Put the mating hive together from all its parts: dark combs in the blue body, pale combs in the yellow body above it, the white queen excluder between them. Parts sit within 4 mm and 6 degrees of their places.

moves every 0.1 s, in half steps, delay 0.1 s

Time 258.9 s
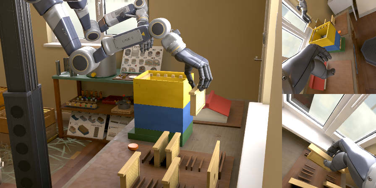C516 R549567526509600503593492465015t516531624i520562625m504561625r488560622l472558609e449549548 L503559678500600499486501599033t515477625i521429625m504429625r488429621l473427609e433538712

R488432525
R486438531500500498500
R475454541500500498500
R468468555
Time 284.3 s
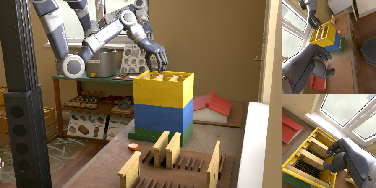C516 R517568592506600505593497465028t515525624i521568626m504569626r487569622l472571609e432557561 L503559679500600499486501599033t515477625i521429625m504429625r488429621l473427609e433538712

R491494414500498498500
R493496414
R497498413498498498500
R505504411
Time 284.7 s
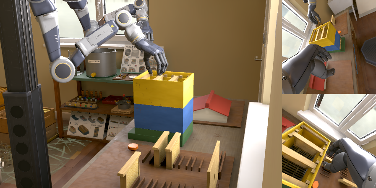C516 R515567573507600505594496466028t515525624i521568626m504569626r487569622l472571609e425559557 L502559678500600499486501599033t515477625i521429625m504429625r488429621l473427609e433538712

R512514414
R520528423
R526540434
R530552443
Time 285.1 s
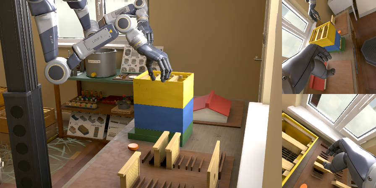C516 R518570555507600504594495467028t515525624i521568626m504569626r487569622l472571609e422559555 L502559678500600499486501599033t515477625i521429625m504429625r488429621l473427609e433538712

R529558450
R528562454
R526564456
R525568459
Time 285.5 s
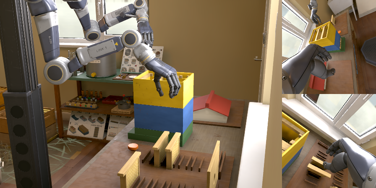C516 R526584542507600504594495467028t515525624i521568626m504569626r487569622l472571609e424559554 L503559678500600499486501599033t515477625i521429625m504429625r488429621l473427609e433538712

R521572461
R513574463
R503574465
R497568472
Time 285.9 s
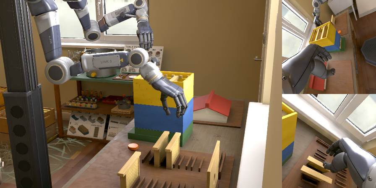C516 R530601534507600504594495467028t515525624i521568626m504569626r487569622l472571609e425559553 L503559678500600499486501599033t515477625i521429625m504429625r488429621l473427609e433538712

R492558479
R493544485
R494530491
R495514495
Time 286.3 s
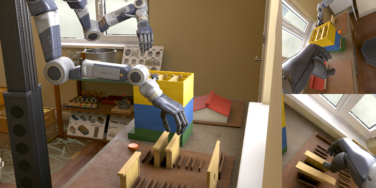C516 R529612530507600504594495467028t515525624i521568626m504569626r487569622l472571609e425559552 L502559678500600499486501599033t515477625i521429625m504429625r488429621l473427609e433538712

R498504498
hold
hold
hold
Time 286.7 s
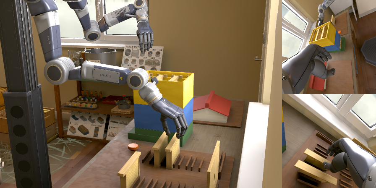C516 R529614529507600504594495466028t515525624i521568626m504569626r487569622l472571609e425559552 L503559678500600499486501599033t515477625i521429625m504429625r488429621l473427609e433538712

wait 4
R496502501
R496508501
R496514501
R496516499
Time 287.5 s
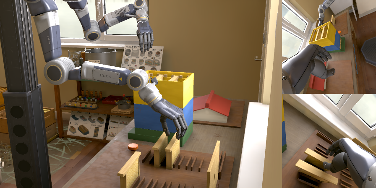C516 R529615530507600504594495466028t515525624i521568626m504569626r487569622l472571609e424559553 L503559678500600499486501599033t515477625i521429625m504429625r488429621l473427609e433538712

R496518501
R496520501
R498516500
R498514498
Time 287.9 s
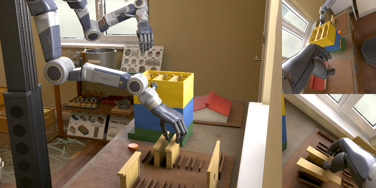C516 R529619530507600504594495467028t515525624i521568626m504569626r487569622l472571609e424559553 L503559678500600499486501599033t515477625i521429625m504429625r488429621l473427609e433538712

R498510498
R496506499
R498502498
hold
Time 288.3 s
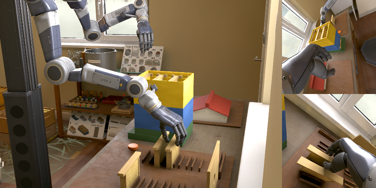C516 R528621530507600504594495466028t515525624i521568626m504569626r487569622l472571609e425559552 L503559678500600499486501599033t515477625i521429625m504429625r488429621l473427609e433538712

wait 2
Rt500506500i500494500m500494500r500495500l500495500
hold
Ri500494500m500494500r500495500l500495500
Rt500505500i500494500m500494500r500495500l500495500
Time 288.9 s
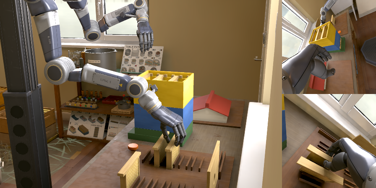C516 R529621530507600504594495466019t515530625i521563626m504564626r487565622l472567609e425559552 L503559678500600499486501599033t515477625i521429625m504429625r488429621l473427609e433538712

Rt500499500i500498500m500494500r500495500l500495500
Rt500505499i500497499m500498499r500493500l500493500
Rt501512496i500495498m500499498
Rt501518494i500494497m500499498r500498499
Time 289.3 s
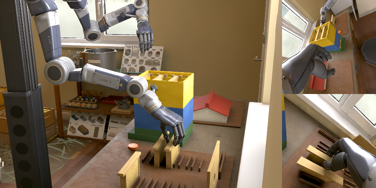C516 R529621530507600504594495467017t515528625i521561626m504560626r487559622l472560609e425559552 L502559678500600499486501599033t515477625i521429625m504429625r488429621l473427609e433538712

Ri500494498r500497499
Ri500492498m500496499l500499500
Rt501515496
Rr501495498
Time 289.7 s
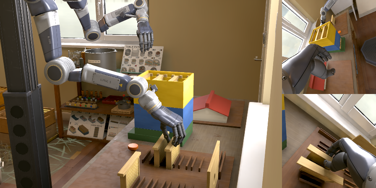C516 R529621530507600504594495467016t515531624i521561626m504562626r487561623l472558609e425559552 L503559678500600499486501599033t515477625i521429625m504429625r488429621l473427609e433538712

hold
hold
hold
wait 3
R498486498
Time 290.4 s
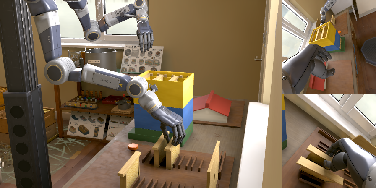C516 R529621530507600504594495467016t515530624i521561626m504561626r487560622l472557609e425559552 L503559678500600499486501599033t515477625i521429625m504429625r488429621l473427609e433538712

R498470498
R498454498
R498442498
R498438500
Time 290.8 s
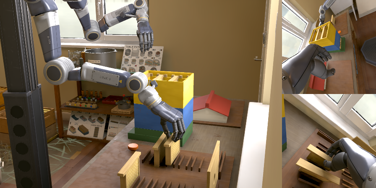C516 R529614530507600504594494467015t516531625i521561626m504561626r487559622l472557609e424559553 L503559678500600499486501599033t515477625i521429625m504429625r488429621l473427609e433538712

R498440500
R498446498
R498452498
R500462498
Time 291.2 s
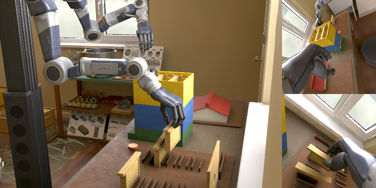C516 R529602530507600504594494466015t516531625i521561626m504561625r487559622l472557609e424559553 L503559678500600499486501599033t515477625i521429625m504429625r488429621l473427609e433538712

R500474498
R498486498
hold
hold
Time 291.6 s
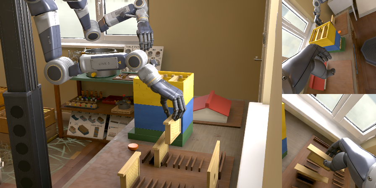C516 R529597530507600504594495466015t516531625i521561626m504561625r487559622l472557609e425559553 L503559678500600499486501599033t515477625i521429625m504429625r488429621l473427609e433538712

hold
R498484500
R498464500t499515496i499491497m501497499r501498499
R498444502
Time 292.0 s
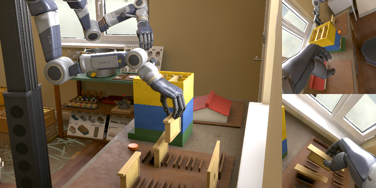C516 R529593530507600504594495466015t516531625i521561626m504561626r487559622l472557609e425559552 L503559678500600499486501599033t515477625i521429625m504429625r488429621l473427609e433538712

R498432502502498500500
R499426504
R497426505502498502500
R497424507
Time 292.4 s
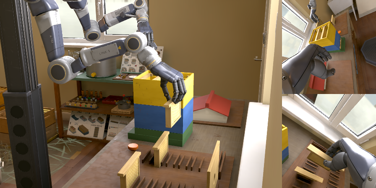C516 R529578531507600505594495467015t516531625i521561626m504561626r488559622l472557609e430558552 L502559678500600499486501599033t515477625i521429625m504429625r488429621l473427609e433538712

R496424509502498500500e532490486
R494424513
R491424518504498501500
R491426526
